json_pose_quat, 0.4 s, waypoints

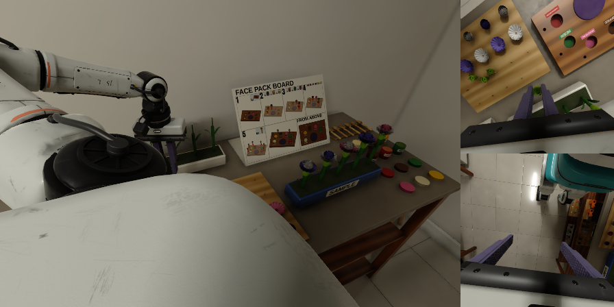R 331 -169 373, 0 0 -100, 0 100 0, 128. L 110 616 136, 0 -1 -100, -93 37 -1, 21. Base. Head 69 39. Camera 101 80 603, 28 72 -63, 93 -36 0
{"right": {"position": [0.331, -0.169, 0.373], "rotation": [0.000, 0.000, 1.000, 0.001], "gripper": 0.128}, "left": {"position": [0.110, 0.616, 0.136], "rotation": [0.000, 0.563, -0.827, 0.004], "gripper": 0.021}, "base": [0.000, 0.000, 0.000], "head": [1.201, 0.680]}

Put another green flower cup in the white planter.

{"right": {"position": [0.331, -0.169, 0.372]}, "left": {"position": [0.076, 0.750, 0.210], "rotation": [0.000, 0.704, -0.711, 0.000], "gripper": 0.000}}
